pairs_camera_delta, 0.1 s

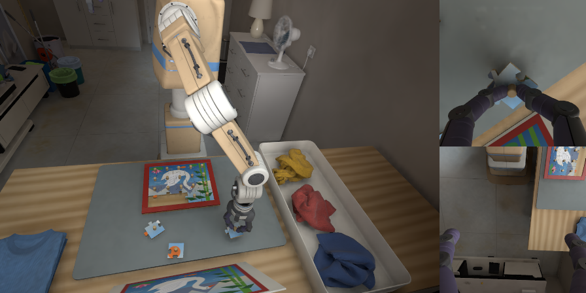R -407 -473 731, -10 73 68, 19 68 -71, 126, tips 0 -74 146, 0 74 147. L 56 286 783, -10 73 67, 89 37 -27, 7, tips 0 11 146, 0 -12 146. Base. Camera 805, 10 -73 -68

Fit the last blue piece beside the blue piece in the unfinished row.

R: position x=+0 y=+0 z=+0 rotation rx=-0.1 ry=+0.0 rz=+0.0 | L: position x=-16 y=-13 z=+4 rotation rx=+0.0 ry=+0.6 rz=+0.5 grip=-7 thumb thumb_x=+0 thumb_y=-8 thumb_z=-3 index index_x=+0 index_y=+12 index_z=-5 | base forward=+0 left=+0 turn_left=+0.0
